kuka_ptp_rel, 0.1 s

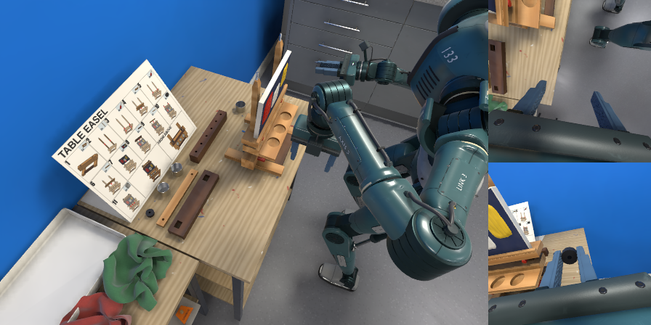R joints -18 15 -27 136 -37 -42 38, 417 -134 208, 98 9 -17, 9 -100 0, 24. L joints 133 79 -124 132 101 -91 -39, 320 310 283, 0 0 -100, -100 -1 0, 76. Torso joints 421. Base. Camera 287 795 921, 23 -53 -82, -91 -42 1

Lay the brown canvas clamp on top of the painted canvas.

R: GRIP(0.5)
SET_base({forward 3.7, left 14.5, turn_left -1.34})
